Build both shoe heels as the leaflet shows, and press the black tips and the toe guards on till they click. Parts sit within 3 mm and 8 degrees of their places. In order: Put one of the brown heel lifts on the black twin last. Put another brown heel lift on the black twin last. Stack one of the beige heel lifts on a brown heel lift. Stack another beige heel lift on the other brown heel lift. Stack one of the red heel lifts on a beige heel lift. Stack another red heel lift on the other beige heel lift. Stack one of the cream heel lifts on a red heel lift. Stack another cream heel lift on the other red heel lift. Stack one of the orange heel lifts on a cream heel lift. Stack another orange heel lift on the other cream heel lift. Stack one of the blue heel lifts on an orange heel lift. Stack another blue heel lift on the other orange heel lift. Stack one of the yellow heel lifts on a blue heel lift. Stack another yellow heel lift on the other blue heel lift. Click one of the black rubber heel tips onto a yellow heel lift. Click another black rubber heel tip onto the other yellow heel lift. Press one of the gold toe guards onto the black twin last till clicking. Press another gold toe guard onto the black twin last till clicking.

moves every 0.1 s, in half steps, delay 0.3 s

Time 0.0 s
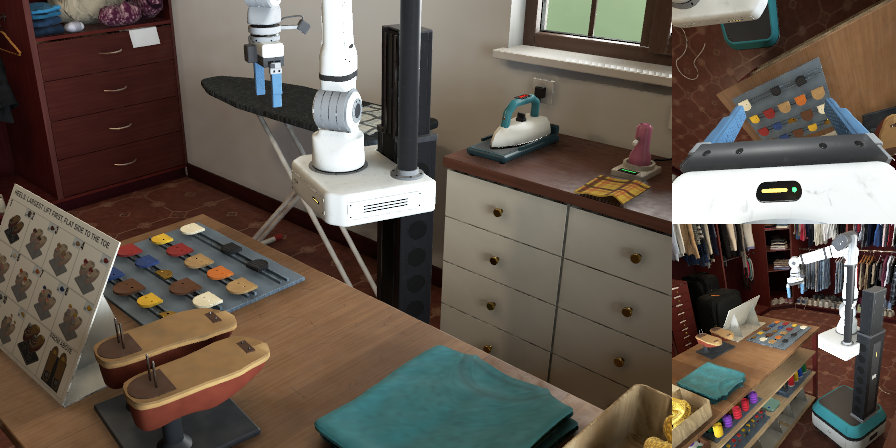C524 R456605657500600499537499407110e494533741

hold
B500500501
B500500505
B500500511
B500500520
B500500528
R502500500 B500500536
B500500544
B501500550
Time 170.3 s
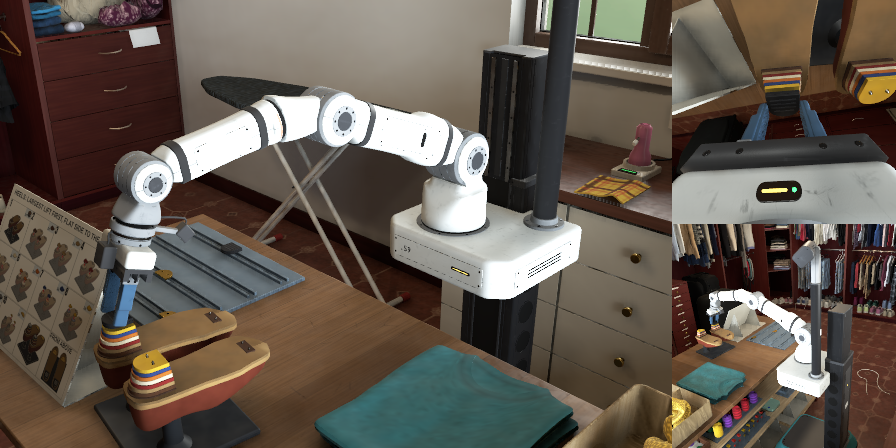C524 R403653508472594480558500419042e490593580

R498506500
hold
hold
R500502500
R500498500
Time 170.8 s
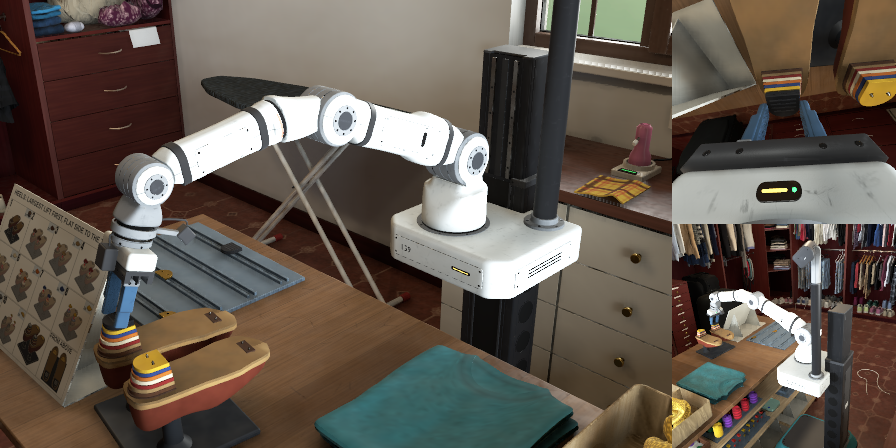C524 R403654508472594480558500419042e490593580

R500496500
hold
R500498500
R500500500
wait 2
R500502500500500500514
R500502500500500500513
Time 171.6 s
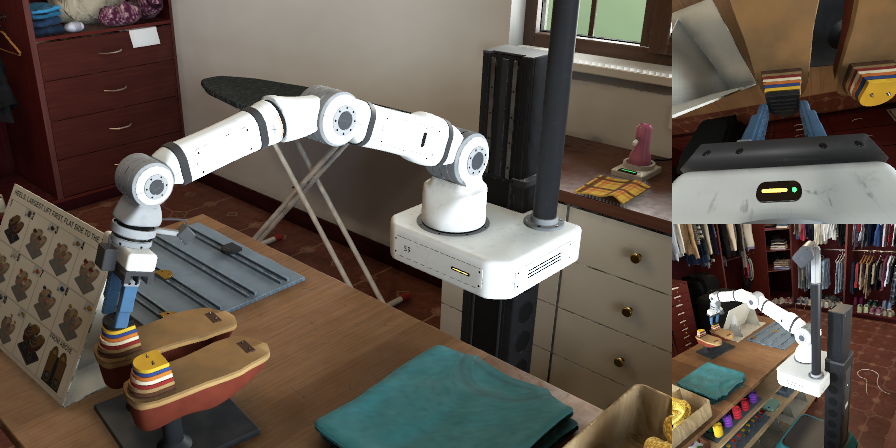C524 R403654508472594480558500419042e490593580

hold
hold
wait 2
R502488504
R507470512
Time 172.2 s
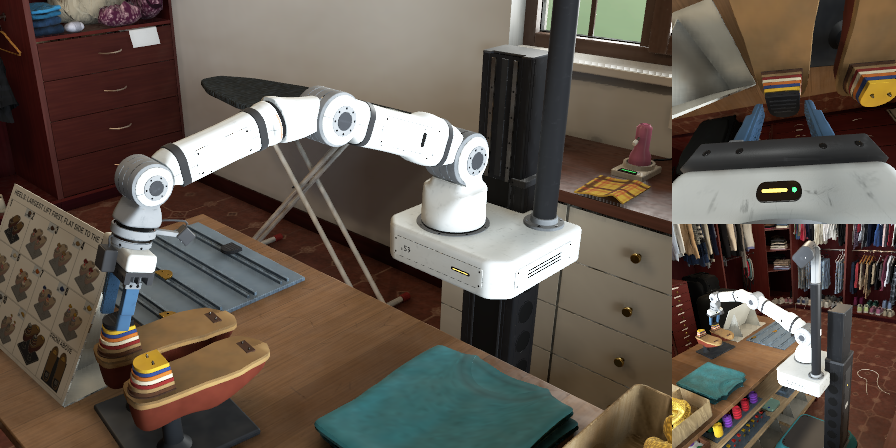C524 R403654508472594480558500419055e490593580

R518458533502500498500
R536460564504500494500
R549472593505496490500
R559488611509492483500
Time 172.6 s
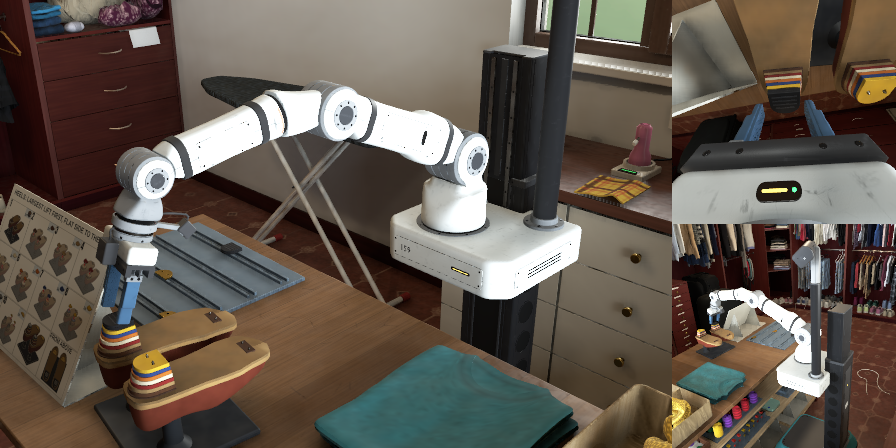C524 R404650509472594480558500419055e490590581

R559506617509490479500
R557516615505486480500
R551522617499486482500
R547524619495486484500
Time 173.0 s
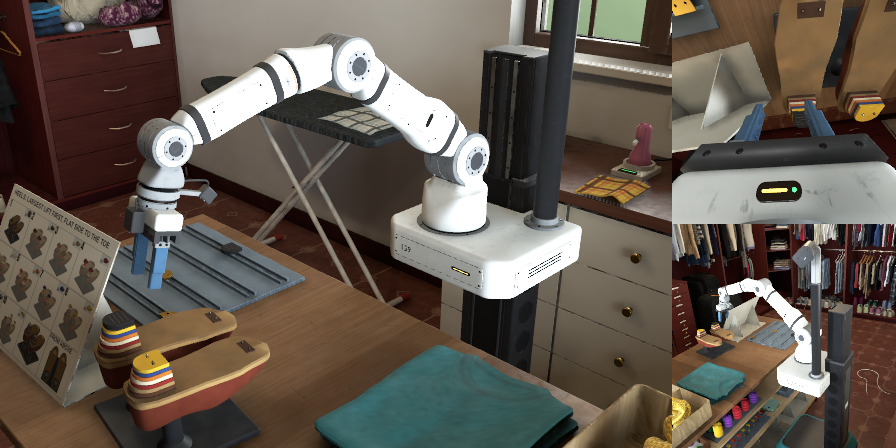C524 R415646529481597484561499421055e497571592

R541528618491486486500
R537530618489486491500
R533532618488490495500
R529534617488492497500
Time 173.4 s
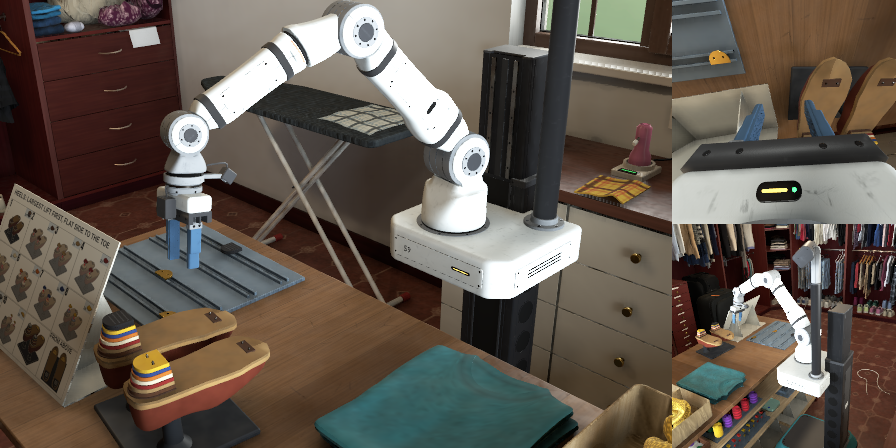C524 R425651553493598480568490427055e502559605

R523536617488494501500
R517538617488496505500
R511538618488500507500
R507538618490502509500
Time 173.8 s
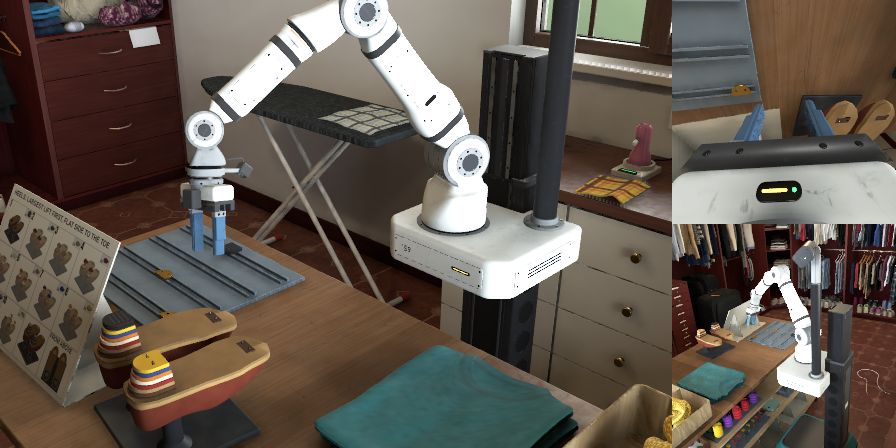C524 R431658577498596471572481434055e505551619

R503540620495502510500
R499542620497504514500
R495542618499506514500
R491544619501508514500
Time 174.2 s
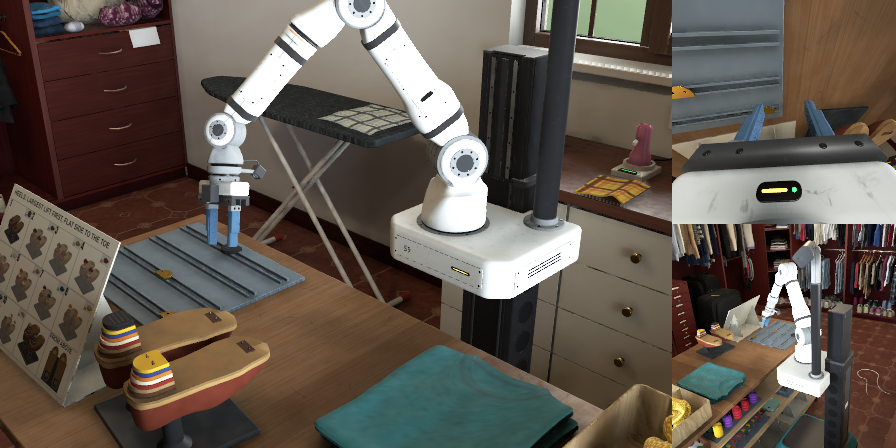C524 R433666602493593464573480435055e505549631

R485544621503510514500
R483544621505510514500
R481542615507510512500
R480540607509510512500
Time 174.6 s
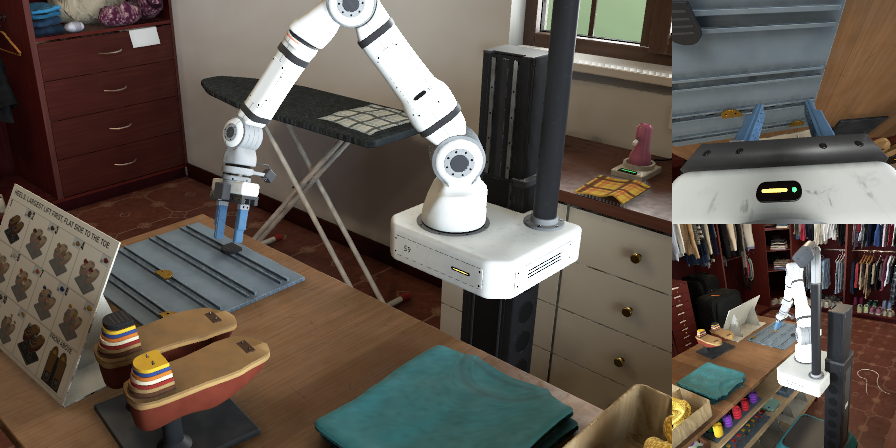C524 R432675627482591463572487432055e502550643

R481534589509508510500
R486524563506504508500
R490514537506502504500
R497506514
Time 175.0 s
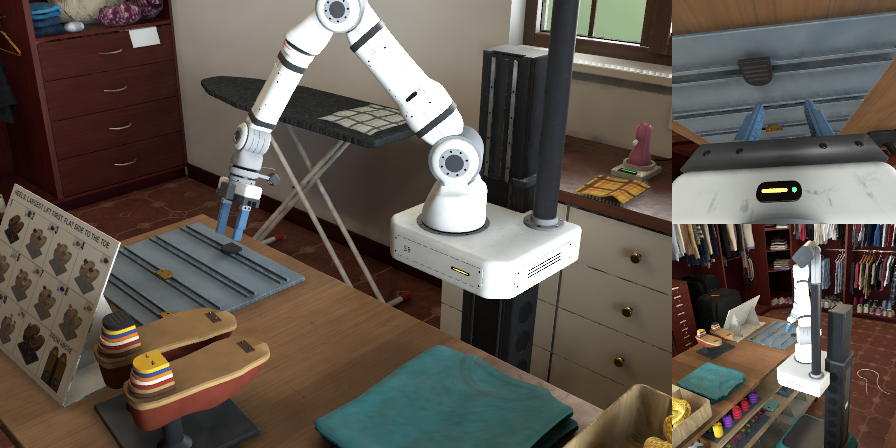C524 R428684650471591469568496426055e497555654

hold
hold
R500500500
R500502500
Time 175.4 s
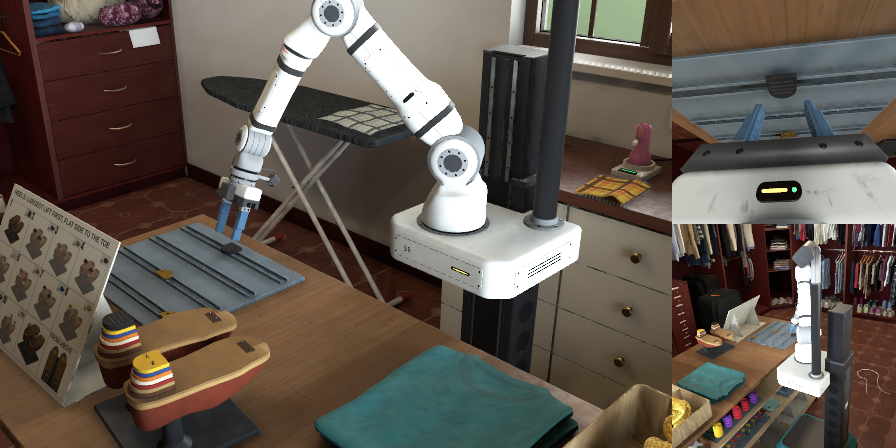C524 R426686657469591472567500425055e495558659

R500514500
R500526500498498502500
R500534500
R502534500500498500500
R500524500
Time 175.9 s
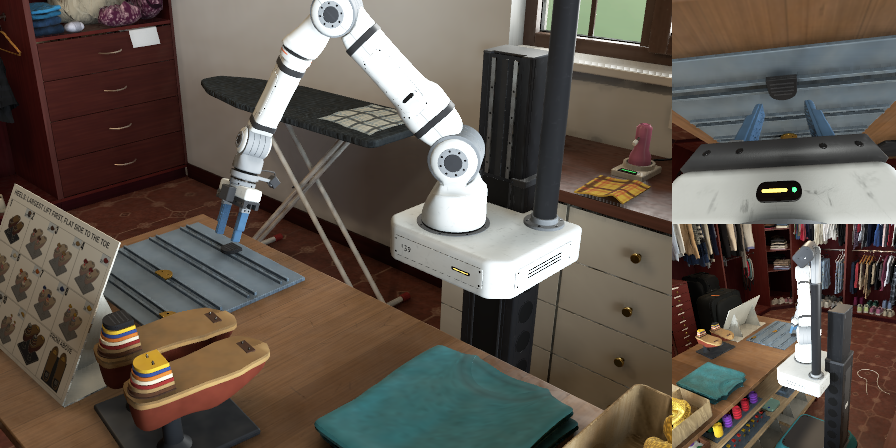C524 R426688657469591472567500425055e495558659

R500516500
hold
R500502500
R500500500
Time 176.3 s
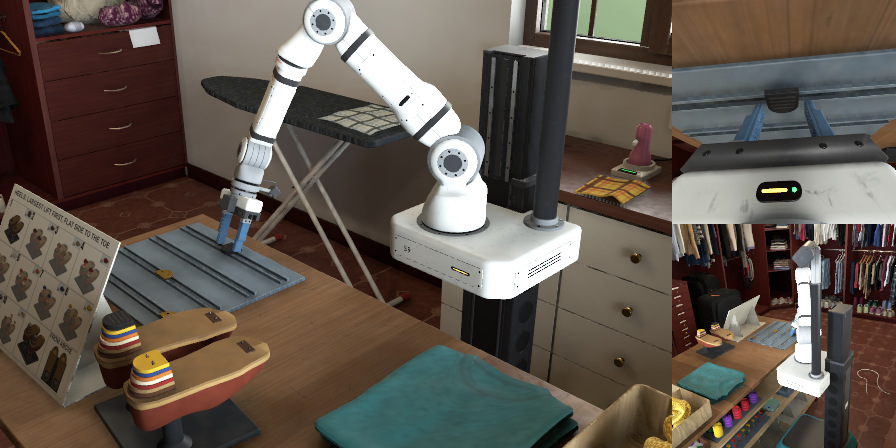C524 R426694657469591471568500426055e491562660

hold
R500500500500500500460
R500500500500500500460
R500500500500500500460
R500500500500500500460
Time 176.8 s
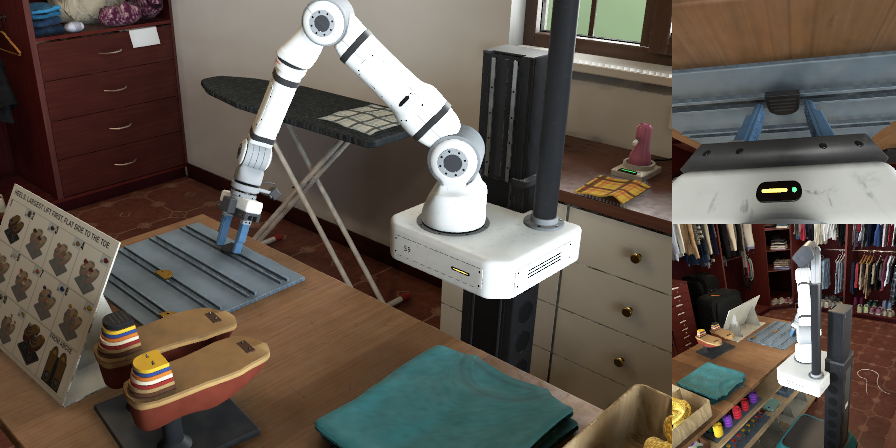C524 R426695657469591471568500426055e490563660

R500500500500500500490
R500500500500500500490
R500496500500500500490
R500476498
R499452490500500502500
R500430460500494508500
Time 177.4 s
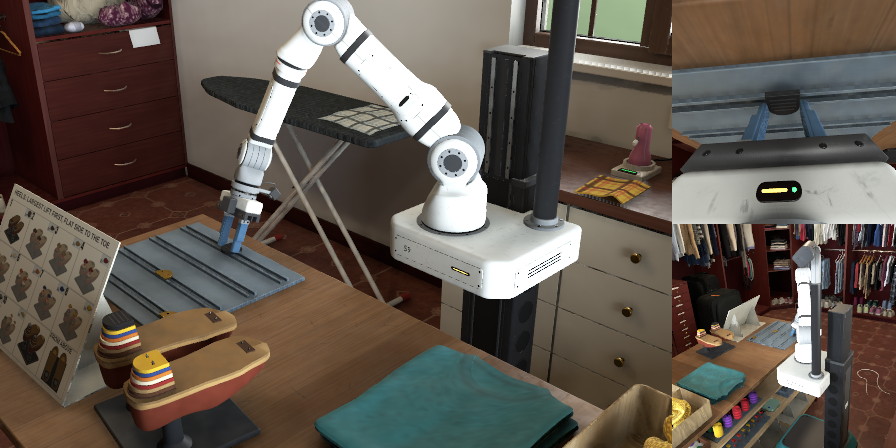C524 R426695657469591471568500426043e490563660

R498420424501488512500
R496424396499482510500
R497436382496482504500
R499448376494484498500
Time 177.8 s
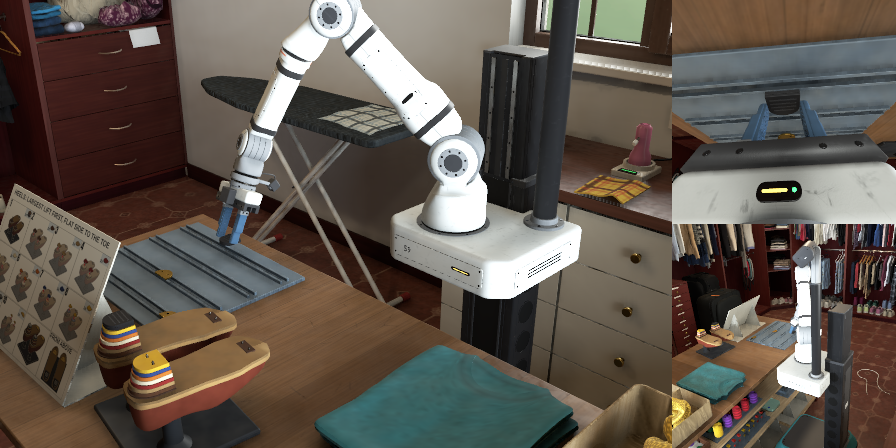C524 R426686654467590471569502427042e495557657

R499454372492484494500
R500458370492486492500
R500464370491488488500
R500468368493492486500
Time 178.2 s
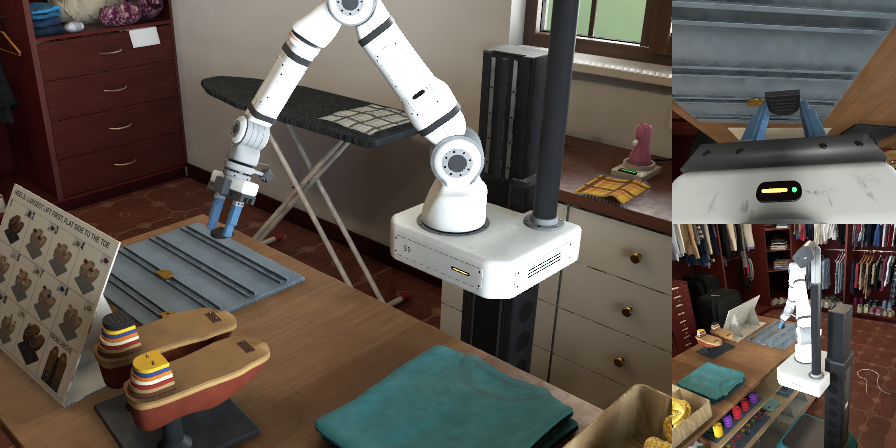C524 R426673630467588466576503436042e503550645

R500470370497492484500
R500472370501494484500
R500476370503496486500
R500478370505500486500
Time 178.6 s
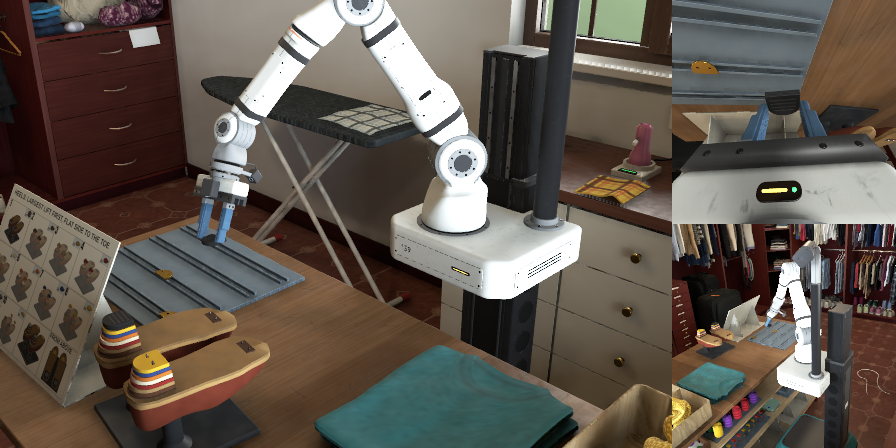C524 R426665603477588459582494442042e505549634

R500478370507502488500
R499480372509504489500
R499482372510506491500
R497482372512510495500
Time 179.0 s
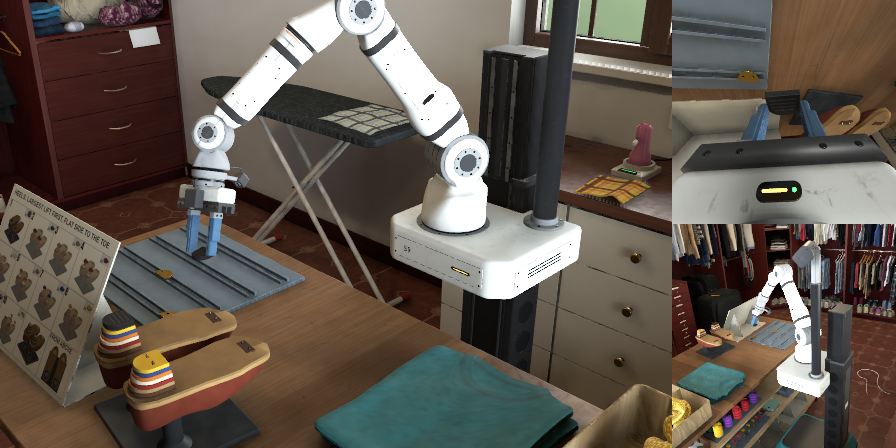C524 R426660576488591461582487444042e503551622

R496484370512512499500
R494484370510514503500
R494486370508514506500
R494486370507516510500
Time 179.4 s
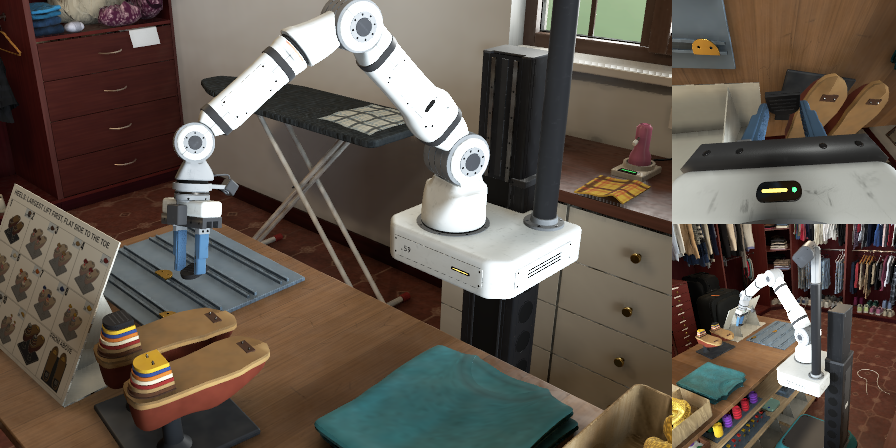C524 R426656549493595469579486440042e501558608

R494488368505518512500
R492488366501518514500
R490490368497516516500
R493494374493516518500
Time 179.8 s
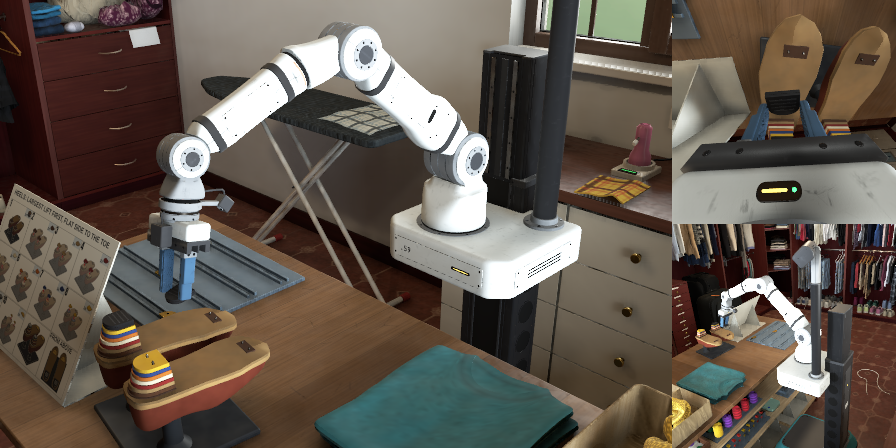C524 R424653522487596477572493431042e500568592

R493496384489516519500
R495498410489512515500
R495500440491508511500
R496500472
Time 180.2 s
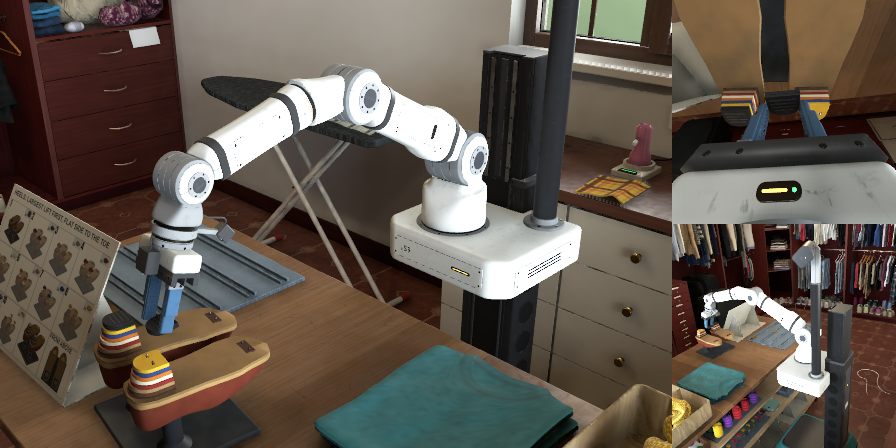C524 R423651495474594479564500423042e500584575

R500498492498502502500
R500498500
hold
hold
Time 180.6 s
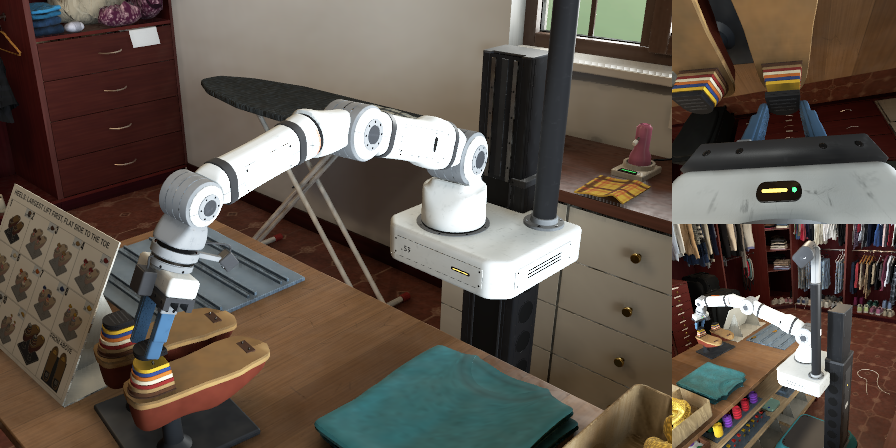C524 R422651481466591475558500419042e501596568

R500504502
R500508502
R500510500
R500510500
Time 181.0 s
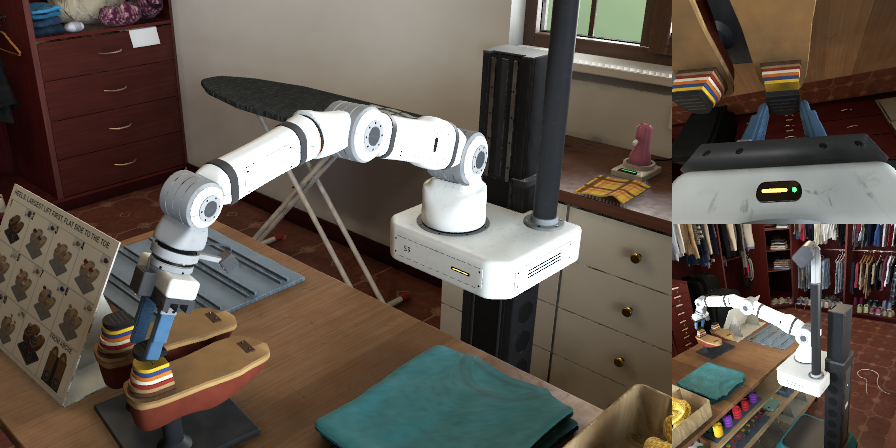C524 R422651481466591475558500419042e501597568

R500510500
R500508502
R500508500
R500506500
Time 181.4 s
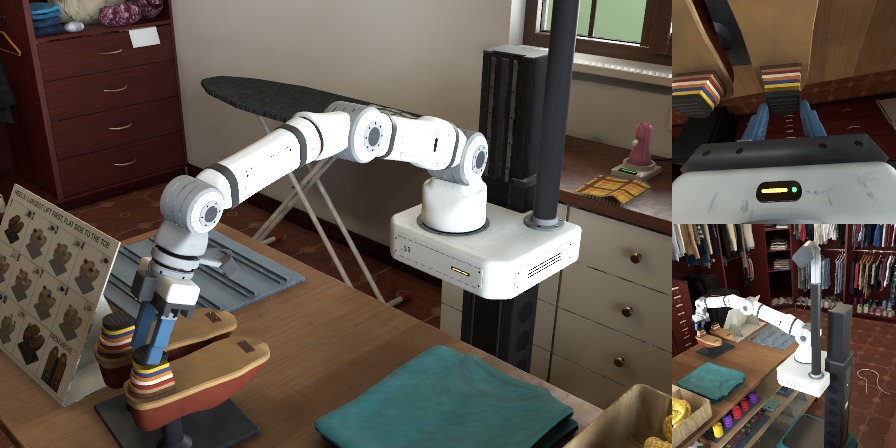C524 R422653481466591476558500419042e501597568

hold
hold
hold
R500500500
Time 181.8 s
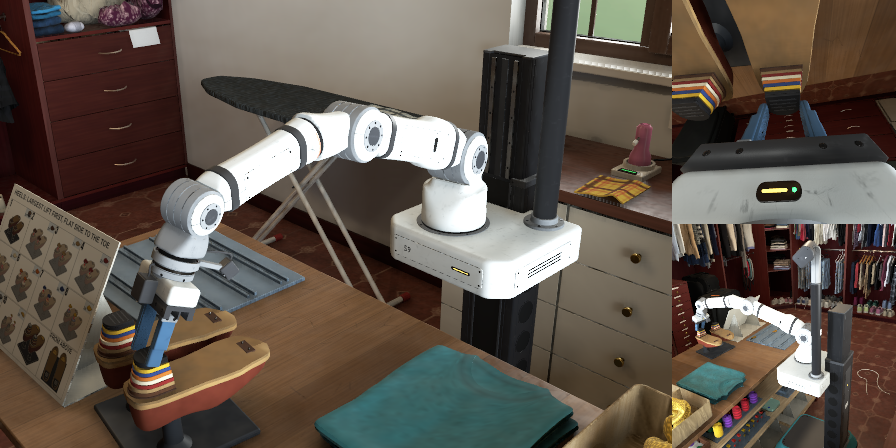C524 R422654481466591475558500419043e500597568

R500498500
R500496500
hold
R500498500
R500500500
hold
hold
R500500500500500500514
R500500500500500500509
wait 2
R502490504
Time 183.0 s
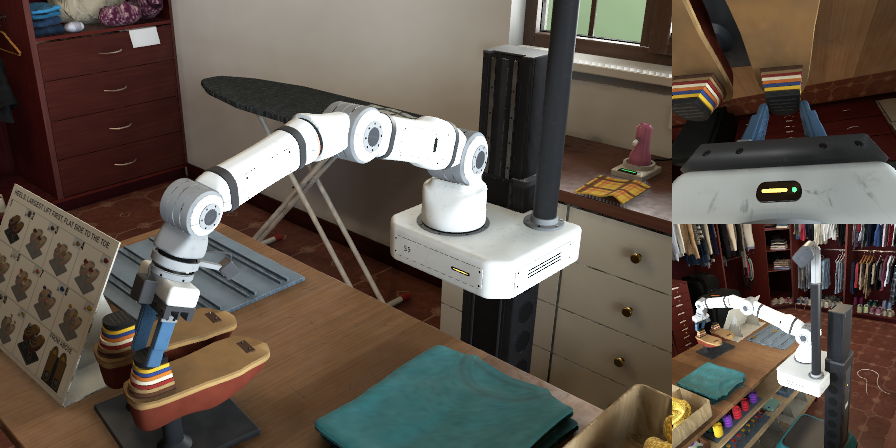C524 R422654481466591475558500419042e500597568

R502472508
R509454525500502500500
R519450555502504498500
R527464587505514490500
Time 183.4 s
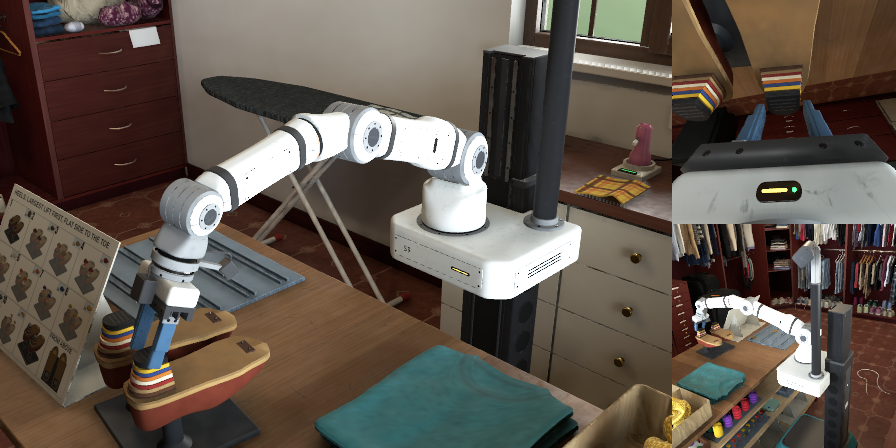C524 R422654481466591475558500419051e500596568

R529486613507526482500
R525510623509534477500
R521524625509538477500
R513534625507542478500
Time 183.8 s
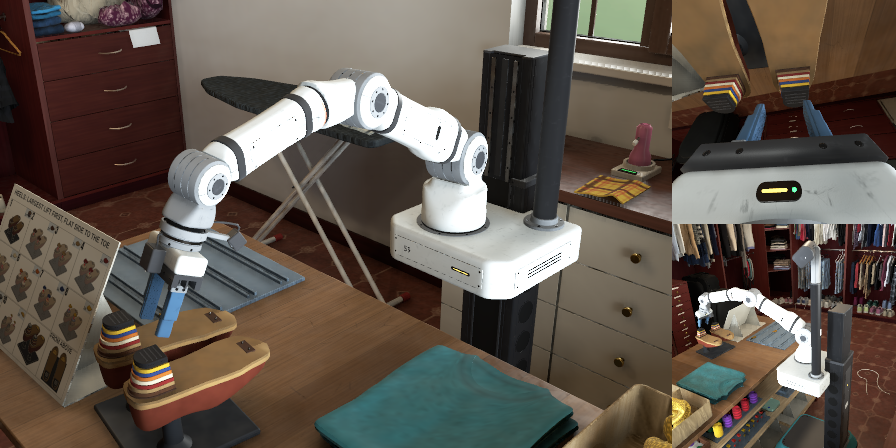C524 R426645491467592478555499416051e504581575

R505542622505546478500
R495548620503550480500
R489550617503552482500
R481554613503554484500
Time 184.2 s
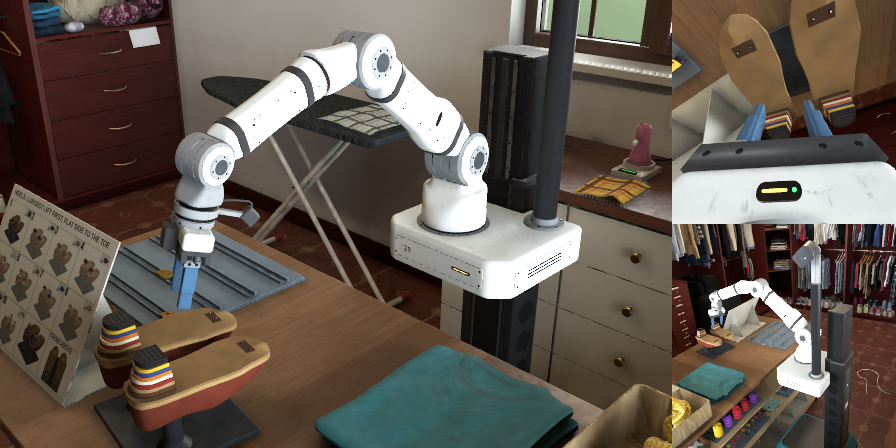C524 R430649517477597490531497405051e506568586

R472556608501554486500
R466560604501556488500
R460560601501554490500
R456562597500552492500
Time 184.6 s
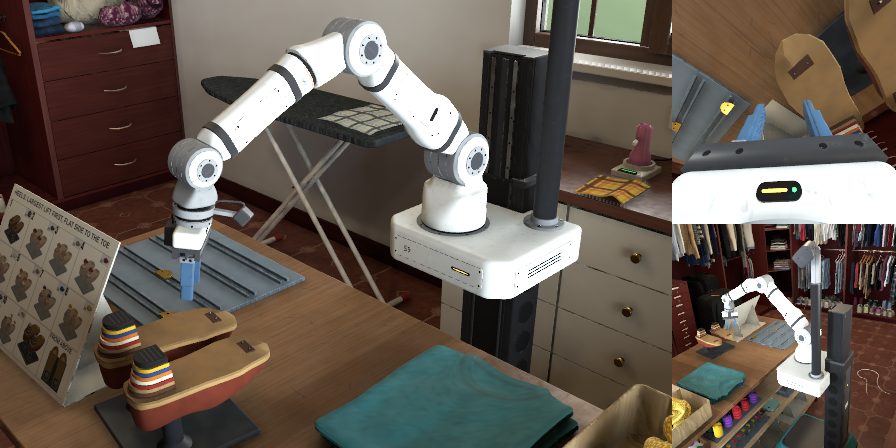C524 R428659541488599497494496400051e501565595

R449564591500550494500
R447564583500548494500
R446562573500542496500
R455552559500534498500
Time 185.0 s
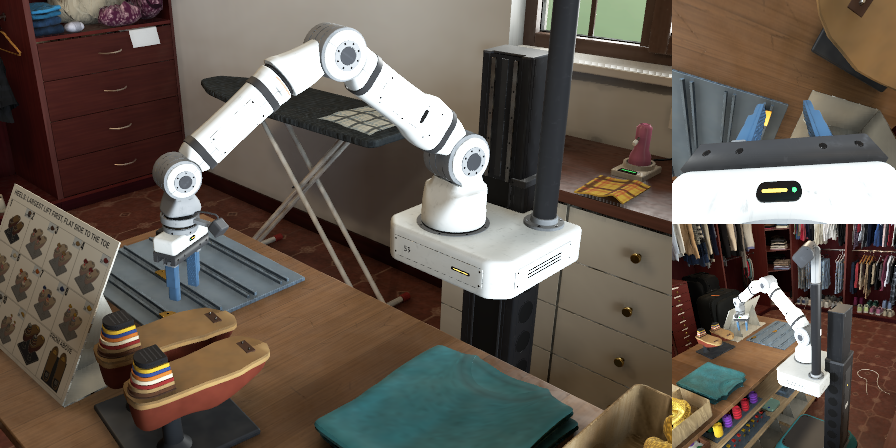C524 R419672562496600500456498410051e492569602

R470540540500524498500
R483522521500514500500
R492510508
hold
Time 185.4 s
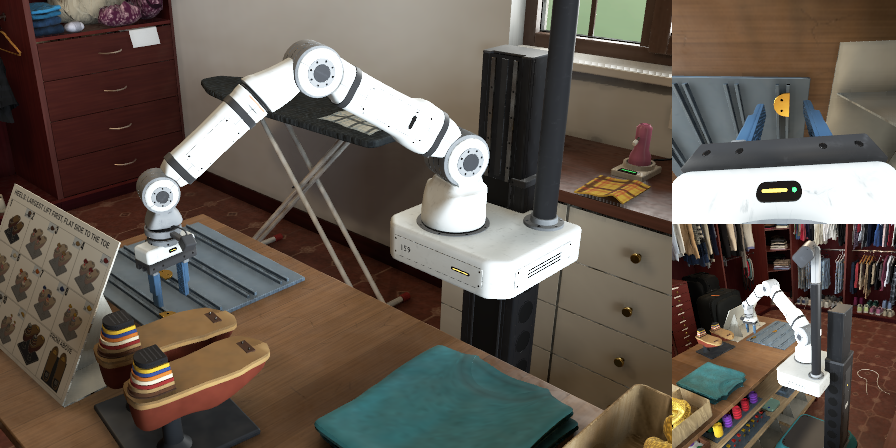C524 R409685577500600500431500428051e482578608

hold
R502514502500500500490
R502528504
R502536506
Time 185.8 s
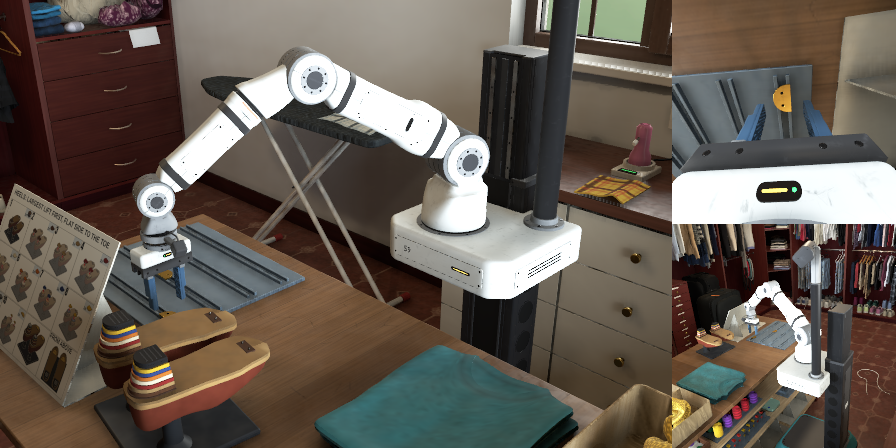C524 R406688580500600500426500432051e480581609

R502532504498502500500
R502524502
R502518500500500500500
hold
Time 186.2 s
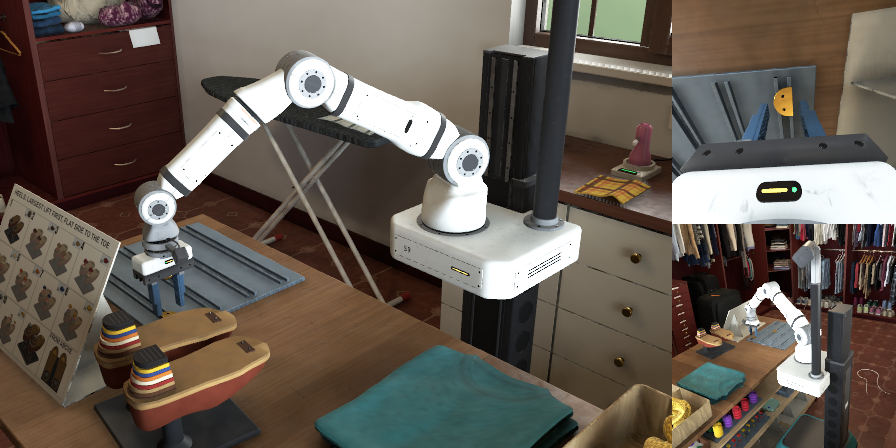C524 R407693581500600500426500432041e478583608

R500502500
hold
hold
R500500500500500500460
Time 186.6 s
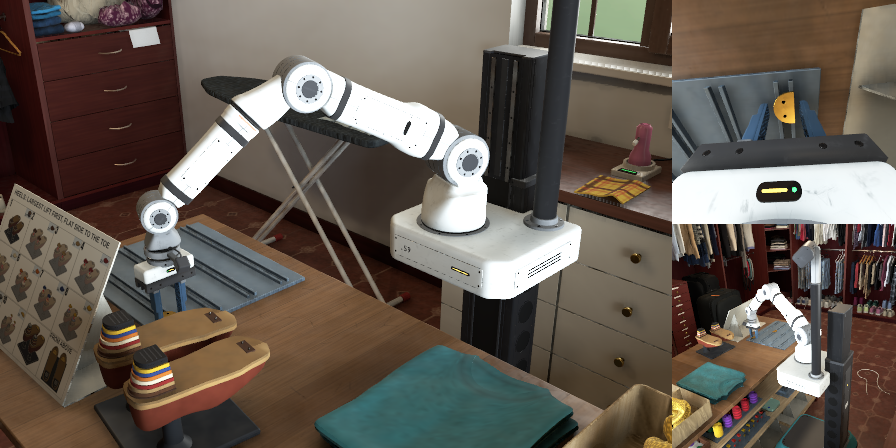C524 R407697581500600500426500433041e477585608

R500500500500500500460
R500498500500500500460
hold
hold
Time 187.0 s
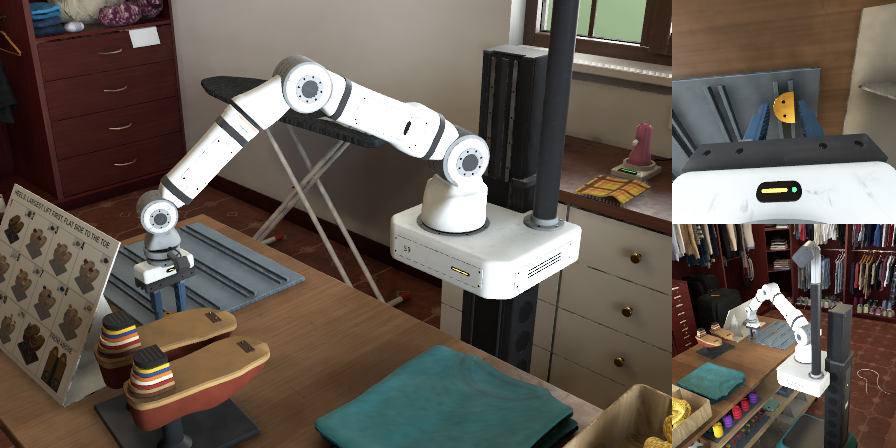C524 R407697581500600500426500433035e477585608

hold
R502496500
R504478496
R507452490
R518424469500502500500
R533406448500504500500
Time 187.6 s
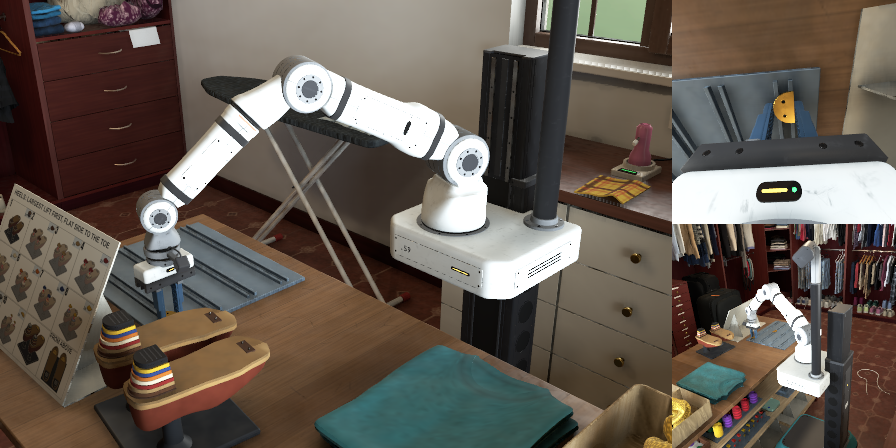C524 R407696581500600500426500433028e477584608

R546404429500506500500
R553412419500506500500
R557424411500506500500
R559430406500506500500
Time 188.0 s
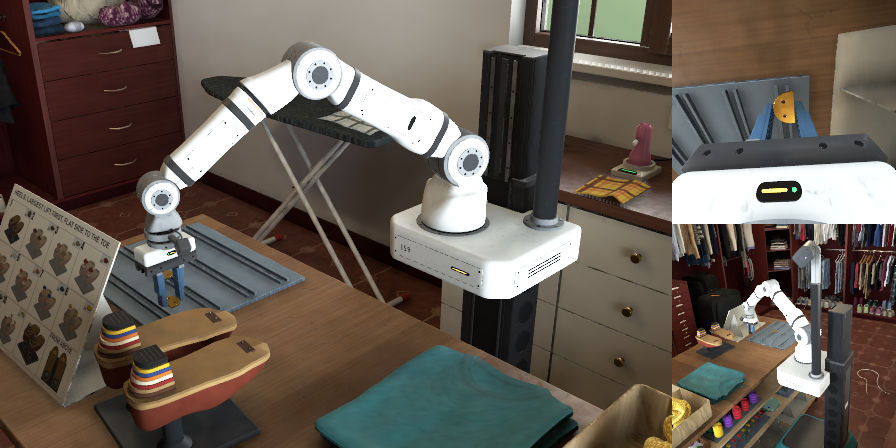C524 R411683575500600500425500434028e483576607

R563438404500508498500
R562444402500508498500
R562456402500506500500
R557466409500504500500
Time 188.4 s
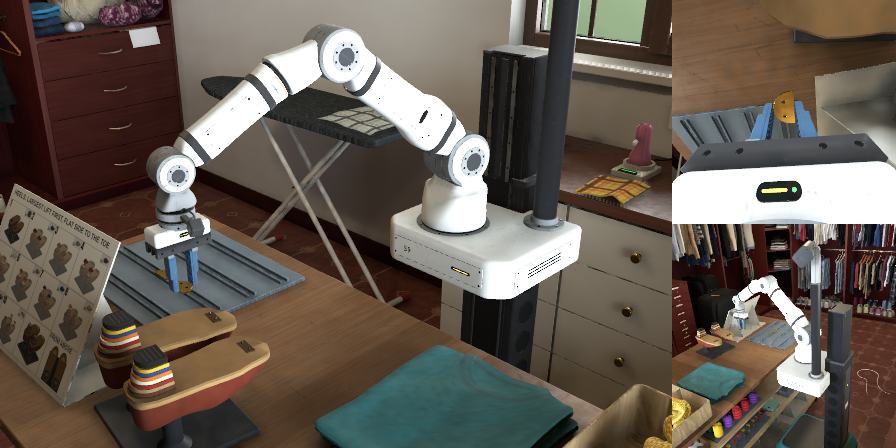C524 R422666557499600500422500437028e494568600

R544478429500504500500
R529490454
R515496477
R506498492498500500500
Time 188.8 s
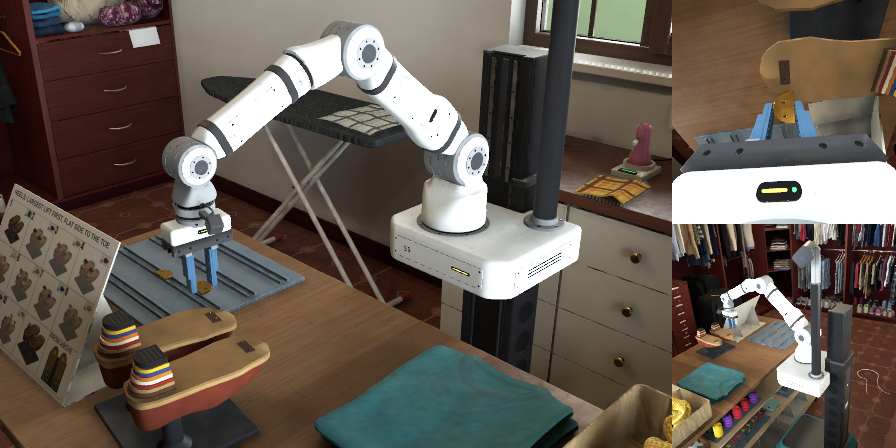C524 R435656537500600500419500441028e502566592

hold
hold
R500512502
R498524502
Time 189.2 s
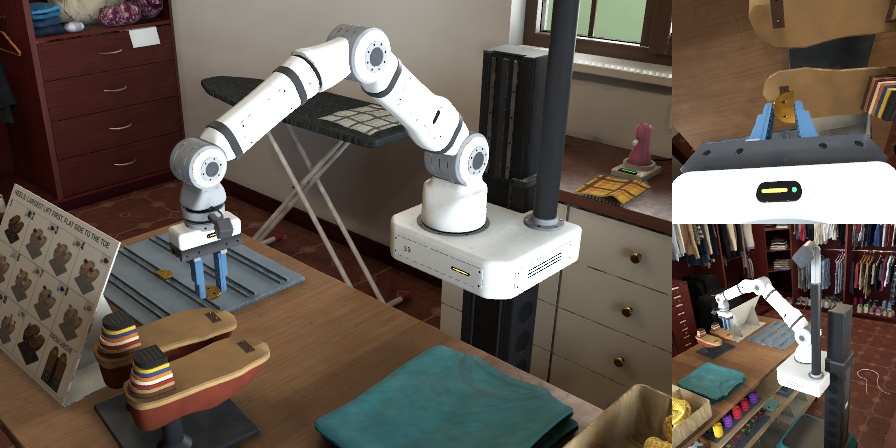C524 R439655530500600500419500442028e504567589

R498534502
R500534502500498500500
R502532500
R500526500
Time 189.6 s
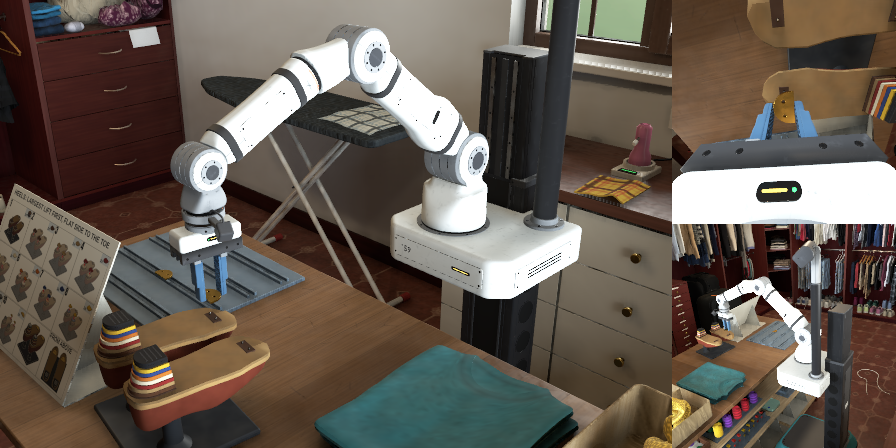C524 R439657531500600500419500442028e503567589

R500518500
R500512502
R502508500
R500510500
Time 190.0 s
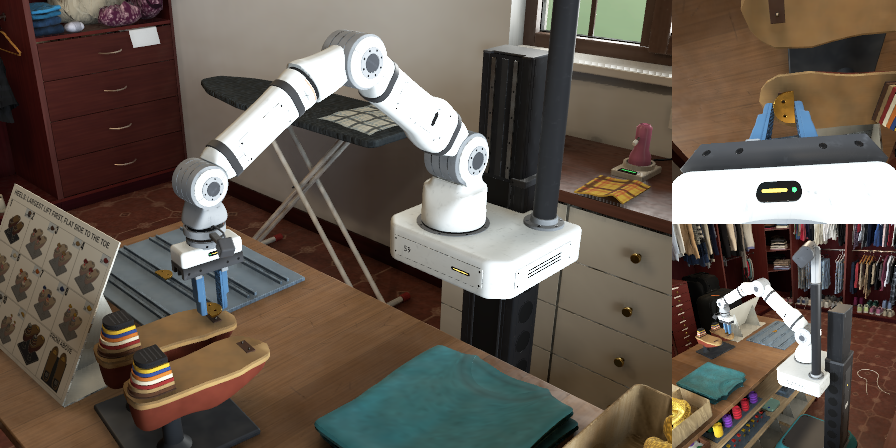C524 R439664531500600500419500441028e502569588

R500510500
R500510502
hold
hold
